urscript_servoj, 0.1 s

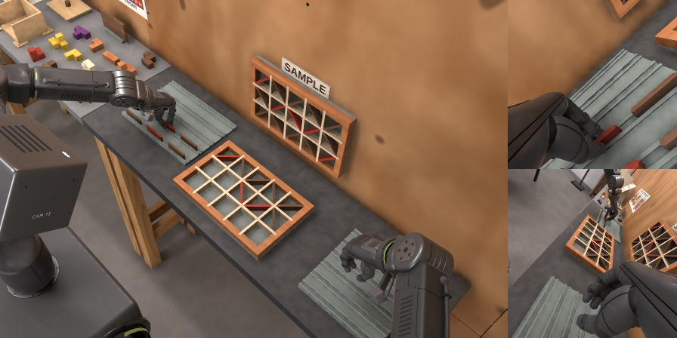R joints 96 64 -97 95 123 -65 -57, 500 -252 130, 0 0 -100, 17 99 0, 14, tips 13 26 104, 20 53 105, 5 53 105, -9 33 55, -17 33 50. L joints 102 72 -123 97 65 -37 42, 546 403 25, 0 0 -100, -100 -3 0, 2, tips 12 -30 105, 20 -44 106, 5 -45 106, -8 -34 55, -18 -33 50. Torso joints 703. Base. Camera 41 -435 995, 45 45 -78, 71 -70 0
servoj([1.6750, 1.1238, -1.6917, 1.6646, 2.1416, -1.1407, -0.9881]) # right
rq_move(211) # right
set_thumb([0.013, 0.026, 0.104]) # right
set_index([0.020, 0.053, 0.105]) # right
set_middle([0.005, 0.053, 0.105]) # right
set_ring([-0.009, 0.033, 0.055]) # right
set_little([-0.017, 0.033, 0.050]) # right
servoj([1.7784, 1.2634, -2.1460, 1.6996, 1.1418, -0.6382, 0.7287]) # left
rq_move(248) # left
set_thumb([0.012, -0.030, 0.105]) # left
set_index([0.020, -0.044, 0.106]) # left
set_middle([0.005, -0.045, 0.106]) # left
set_ring([-0.008, -0.034, 0.055]) # left
set_little([-0.018, -0.033, 0.050]) # left
set_torso([0.703])
set_base([0.000, 0.000, 0.0000])

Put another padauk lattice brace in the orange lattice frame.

servoj([1.6753, 1.1243, -1.6917, 1.6656, 2.1414, -1.1407, -0.9875]) # right
rq_move(210) # right
set_index([0.019, 0.052, 0.105]) # right
set_little([-0.018, 0.033, 0.050]) # right
servoj([1.7785, 1.2642, -2.1462, 1.7004, 1.1411, -0.6384, 0.7287]) # left
rq_move(255) # left
set_thumb([0.014, -0.049, 0.098]) # left
set_index([0.018, -0.039, 0.103]) # left
set_middle([0.005, -0.041, 0.102]) # left
set_ring([-0.008, -0.034, 0.053]) # left
set_little([-0.018, -0.033, 0.048]) # left
